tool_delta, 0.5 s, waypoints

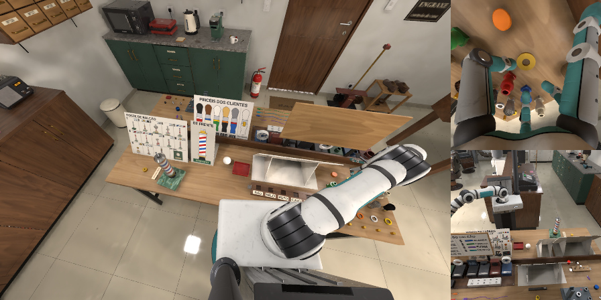R 811 854 361, 0 100 0, 95 0 -30, 62, tips 0 -39 141, 108 -35 134, 23 31 141, -23 32 141, -113 -37 129. Base. Camera 937, 0 84 54, 100 0 0

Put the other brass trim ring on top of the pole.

R500501574500500499501t500500500i504498496m500500500r500500500l499500499
